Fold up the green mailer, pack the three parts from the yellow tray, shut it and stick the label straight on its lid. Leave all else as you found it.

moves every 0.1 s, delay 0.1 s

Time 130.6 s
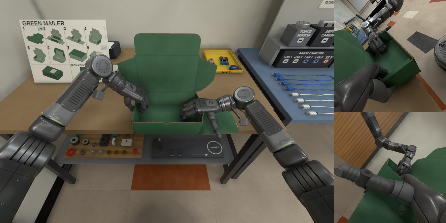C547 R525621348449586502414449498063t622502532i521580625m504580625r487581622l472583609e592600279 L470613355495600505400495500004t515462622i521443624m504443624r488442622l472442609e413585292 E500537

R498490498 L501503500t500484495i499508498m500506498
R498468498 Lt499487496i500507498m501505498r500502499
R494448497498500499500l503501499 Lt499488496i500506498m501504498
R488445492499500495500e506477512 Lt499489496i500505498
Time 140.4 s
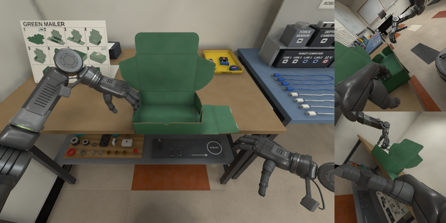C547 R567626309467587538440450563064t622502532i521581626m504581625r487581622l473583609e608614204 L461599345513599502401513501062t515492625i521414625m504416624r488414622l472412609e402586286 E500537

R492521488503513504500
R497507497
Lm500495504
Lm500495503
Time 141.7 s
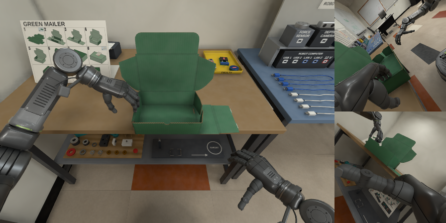C547 R564635304470582549457443570064t622502532i521581626m504581625r487581622l473583609e593619189 L461599345513599502401513501063t515492625i521414625m504415625r488414622l472412609e402586286 E500537

L526482505503500505500m500495501
R501499500 L537487507507499504500m501504498
L544497507509499503500m501506497
L544501507509500503500
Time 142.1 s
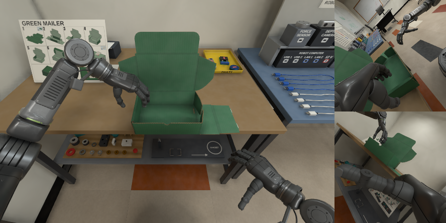C547 R564635304470582549457443570064t622502532i521581626m504581625r487581622l473583609e593618188 L470594346508600506400508501065t515492625i521414625m504409628r488414622l472412609e407583289 E500537

L544504508509500502500m500502499
L540509507509500502500
L527523504506500501500
L512537501
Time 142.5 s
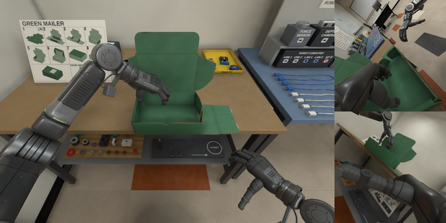C547 R564635304470582549457443570064t622502532i521581626m504581625r487581622l473583609e593618188 L489597350504598519400503502063t515492625i521414625m504414625r488414622l472412609e416584294 E500537

L502545500501500500500
L499544500
L499537500
L499526499
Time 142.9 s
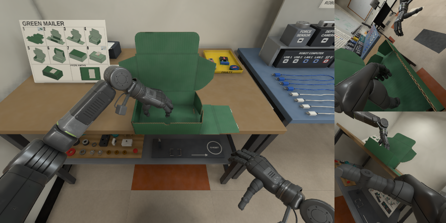C547 R564635304470582549457443570064t622502532i521581626m504581625r487581622l473583609e593618189 L491615351503598521400503501063t515492625i521414625m504414625r488414622l472412609e418592290 E500537

L500513499
Lt500498500
R499500501500500500500 Lt502498500
Lt503497500
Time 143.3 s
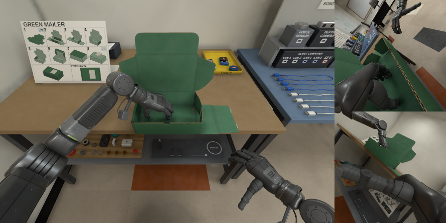C547 R564635304470582549457443570064t622502532i521581626m504581625r487581622l473583609e593619190 L491617351503598522400502501065t513494624i521415625m504414625r488414622l472412609e418594290 E500537

Lt503496500
Rt501504502i500513499m500515500r500515500l501506499 Lt504496500
Rt501514508i500516499m500516501r500516499l500515496
Rt500520509i501516498m500516500r500516499l499514496 Lt505495501
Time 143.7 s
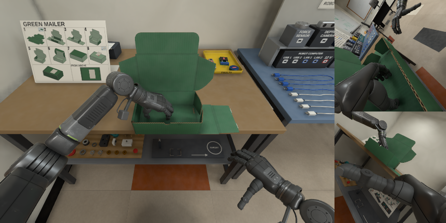C547 R564635304470582549457443570067t623505534i521587626m504588626r487589622l472586609e593619189 L491617351503598522400503502065t513494624i521414625m504414625r488414622l472412609e418594290 E500537

Rt497523511i502516497m501517499r498516497l497512496 Li500501501
Rt492532515i503516496m501517498r498516496l497508496 Lt505494501
Rt490531516i502516495m500517497r498516495l497506497
Rt483532515i502515494m500517495r499516494l498506497 Lt506494501
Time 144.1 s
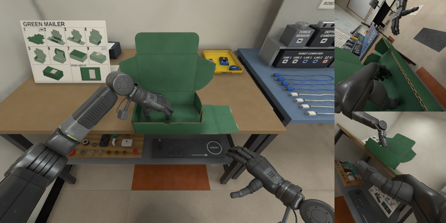C547 R564635304470582549457443570061t621530546i523605623m505607625r486607619l470601604e593619189 L491617351503598522400503502064t513494624i521414626m504414625r488414622l472412609e418594290 E500537

Rt476531513i501515493m500516494r499515493 Li500501500
Rt473529511i501514492m500516493r499515492l498505497 Lt506493501
Rt469524507i501510493m500516491r499514491l498505497
Rt468520504i501506495m500513492r499511492l498505497 Lt503494500m500501500
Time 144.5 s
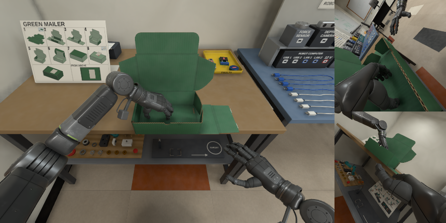C547 R564635304470582549457443570040t593573566i525626613m505630617r484629610l467606601e593619189 L491617351503598522400502502064t514493624i521414626m504414625r488414622l472412609e418594290 E500537

Rt472513502i501506495m500510493r499508494l499505496 Lt502491500i500503500m500502500
Rt477507500m500507496r499506496l499505496 Lt502488500i500505500m500503500
R500503502t486503500i500506495r499504497l499505496 Lt502489500
R500514505t492500501i500506495m500504498r500504497l498506495 Lt502490500i500504500m500501500
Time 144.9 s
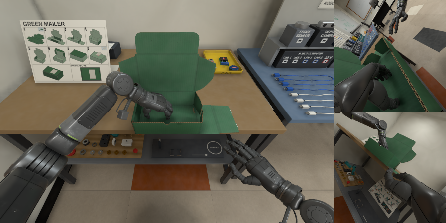C547 R564635304470582549457443570031t562589569i525629612m504642610r483639602l466612597e593619189 L491617351503598522400503502063t513493624i521414626m504416625r488414622l472412609e418594290 E500537

R499525509t497499502m500504497r500504496l498505496 Lt502492500m500499500
R499527515t499499502i501506495m500504497l498504496 Lt502494500i500503500
R499522521i501505495m500504497l498504496 Lt502495500i500502500
R500513524t501501498i501505495m500503498l499504496 Lt502496500m500499500
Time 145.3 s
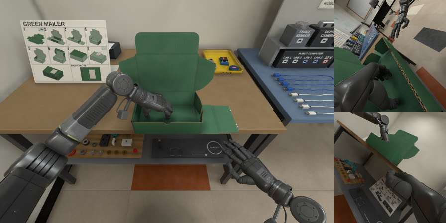C547 R564644308470582549457443570038t554589571i526635606m504648606r483644598l463618592e592621192 L491617351503598522400503501063t513493624i521414625m504416625r488414622l472412609e418594290 E500537

R500502523t501502497i501505495m500503498l499504495
R501486515499500499500i501506493m500503497l499504495e505504517 Li500501500m500499500
R501471507497499498500l499504495e510499512 Lt502496501
R500463505496498497500i500505494
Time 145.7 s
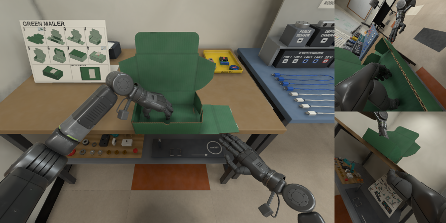C547 R564642315470583548457444570041t555591568i527641600m504652603r483644598l462621587e592623200 L491617351503598522400503501064t513494624i521414625m504415625r488414622l472412609e418594290 E500537

R498461507496496497500l499503496 Lt502497501
R497463509495495497500m500502499
R495462512495493496500t501500500i500501498m499502499 Lt502496500
R495463514495490496500m499503497 Lt502494500i500501500
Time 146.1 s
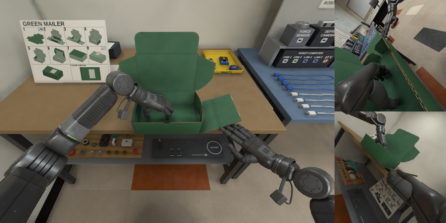C547 R564627318472587541450451571042t555591568i527646595m504651605r483644598l461624584e600621208 L491617351503598522400502501064t513494624i521415625m504415625r488414622l472412609e418594290 E500537

R495464515495486495500t499500500i500499501m501508490 Lt502493500i501502500
R496466516494483494500t499500500i500498502m503505494 Li501501500
R497468517493482493500i499497503m505505494e521474557 Lt502495501
R496468518493482492500i496497503m506505493
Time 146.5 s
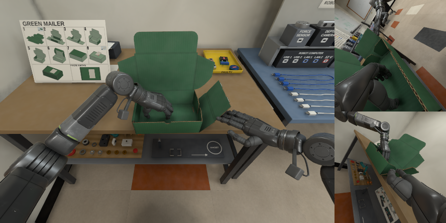C547 R562614323472592527433461563041t555591568i529643597m503651605r483644598l461624584e612613227 L491617351503598522400502501064t513493624i520414625m504415625r488414622l472412609e418594290 E500537

R493470518494482492500t501500500i494499502m507505493 Lt503496501
R489473520495482492500t502500501i491500501 Lt503497500
R484476522495482492500i489501499m507505493 Li501500500
R479481524495481491500t499500500i497502498m501505493
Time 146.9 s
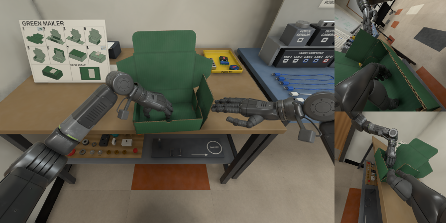C547 R560603329479597512415475546041t556591568i523642599m509653603r483644598l461624584e615602250 L491617351503597522400502501064t512494624i520415625m504415625r488414622l472412609e417594289 E500537

R478485525496482490500i503501498m495505493
R476491527497482490500i505501499m491505493
R475497528498483490500m489505493 Li501501501
R473505528499484490500t501500500m490504493
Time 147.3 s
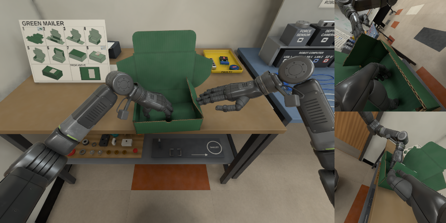C547 R553598338488599503404488527043t555591568i524643597m505654601r483644598l461624584e606593273 L491617351503597522400503501064t512494624i520414625m504415625r488414622l472412609e417594289 E500537

R475510525499486491500t502500500m495504493
R483509516499492493500m502504493
R493504506500497497500t499500500m510505493
Rm513505493
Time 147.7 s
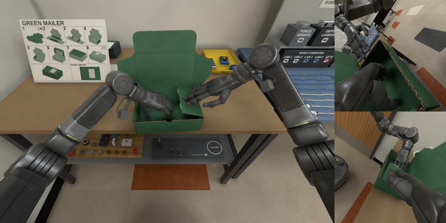C547 R545601348500600499400500508045t556591568i526644597m498658596r483644598l461624584e594586286 L491617351503598522400503501063t512493623i520414625m504415625r488414622l472412609e418594289 E500537

Rm513504494
Ri501502497m512499500
Rt503499501m499492511r500497504l501499501
R496501502t514486514i496469524m492445536r505456524l509480518
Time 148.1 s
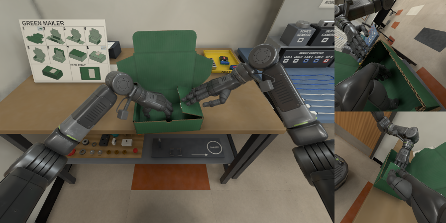C547 R544601348499600500400499508047t554591568i526644596m513662590r483645597l461624584e594587286 L491617351504597522400503501063t512493623i520414625m504415625r488414622l472412609e418594289 E500537

R492502505500498499500t513467531i494443531m490434534r505451524l511472522
R489503508500497499500t495449544i495446525
R489505508500497498500t460440543i498467508r501480503
R490508509499497498500t447451528i499481502m499484502r500487501l501494503
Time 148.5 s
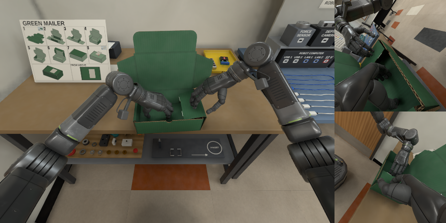C547 R541600350498600501400498504035t563553605i522599624m505606624r488598621l472597606e592586288 L491617351504597522400503501063t512492623i520413625m504415625r488414622l472412609e418594289 E500537

R491508510499497498500i498484501m499486501r500487500l501492503
R491507511500498498500i498491501m499487501r500488500l501492503
R490507510500498497500t495493500i498493501m499488500r500495500l501493502
R489507510500498498500i499499501m500501500r500501500l501495500
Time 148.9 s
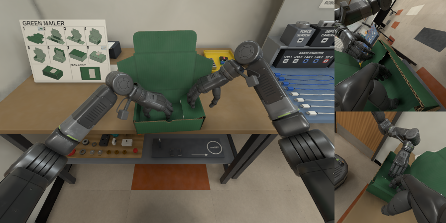C547 R536602353498600500400498499059t515514625i522586625m504590626r488584621l472588609e586584292 L491617351504597522400503501063t511493623i520414625m504415625r488414622l472412609e418594289 E500537

R489506510500497498500t500493500i499499500m499500500r500500501l501497500
R489507509501498499500t500499500i500496500m500499500r500499500
R489508507502499499500m500497500r500499500
R489509506503499499500t500504500i500494500m500496500r500499500l500498500
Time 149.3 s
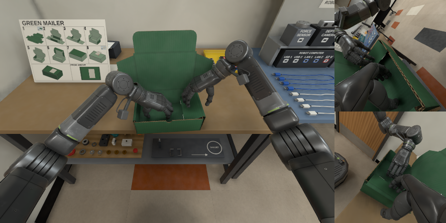C547 R531604357499600500400499495062t515509625i521584625m504588625r488584622l473584609e581582294 L491617351504597522400503501063t512493623i520414625m504415625r488414622l472412609e418594289 E500537

R490510505503499499500t500504500i499495500m500497500r500499500l500496500
R491511505t500504500i499495500m500496500l500496500
R492512504502500500500t500504499i500495499m500496499l500496500
R494512503502500500500t500504499i500495499m500496499r500499500l500496500
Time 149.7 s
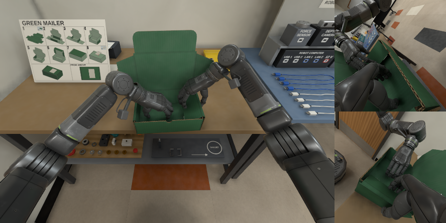C547 R528607359500600503400500494054t515513625i521579626m504585625r488583622l473581610e578583295 L491617351504597522400503501063t512493623i520414625m504415625r488414622l472412609e418594289 E500537

R497513501t500499499i500503500m500497500r500498500l500503500
R498511500501500500500i500506501
Ri500506501
Ri500503500
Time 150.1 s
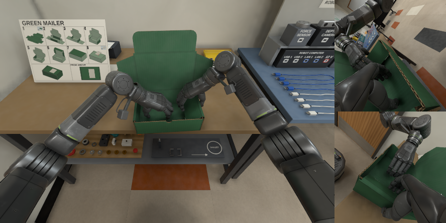C547 R526613360500600505400500494054t515512624i521581625m504581625r488581622l472582610e577585294 L491617351504598522400503501063t512493623i520414625m504415625r488414622l472412609e418594289 E500537

hold
Rt500501501i500499500
Ri500498500
Rt499502500
Rt500505500m500499500r500495500l500496500
R500500499t500509499i500496500m500498500
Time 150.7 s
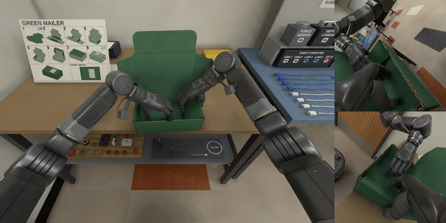C547 R526613360500600505400500494054t515512625i521582625m504581625r488581622l472582610e577585294 L491617351504597522400503501063t512493623i520414625m504415625r488414622l472412609e418594289 E500537

Rt501512499i500495500m500497500
R500499499t501510499r500499500
Rm500497499r500498500l500498500
Rt501505500i500498500m500499500
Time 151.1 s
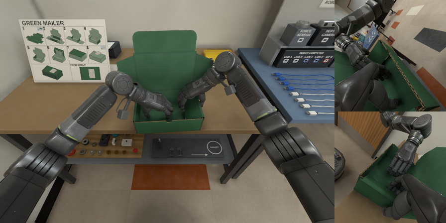C547 R526613359500600505400500494049t515515624i521579626m504579625r488576622l472579610e577586294 L491617351504598522400503501063t512493624i520414625m504415625r488414622l472412609e418594289 E500537

Rt501503500i500500499
R499499499t501507499i500498499m500499500
R502500500500500499500t502520496i500491499m500496499
R505500501500500498500t504534491i500484498m500492498
